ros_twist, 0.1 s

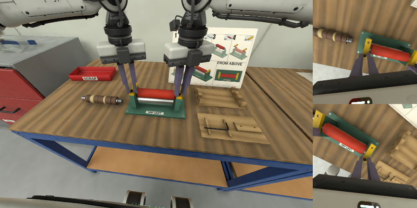R 467 -51 123, 0 0 -100, 36 -93 0, 17. L 470 139 122, 0 0 -100, 37 -93 0, 17. Base. Head 6 46. Camera 150 8 375, 69 7 -72, 10 -100 0

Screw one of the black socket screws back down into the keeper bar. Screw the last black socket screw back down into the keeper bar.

right_twist: {linear: {x: 0.000, y: 0.000, z: 0.000}, angular: {x: 0.00, y: 0.00, z: 2.04}}
right_gripper: {position: 0.017}
left_twist: {linear: {x: 0.002, y: -0.007, z: -0.004}, angular: {x: 0.00, y: 0.00, z: 2.04}}
left_gripper: {position: 0.017}
cmd_vel: {linear: {x: 0.000, y: 0.000}, angular: {z: 0.00}}
head: {pan: 0.00, tilt: 0.00}
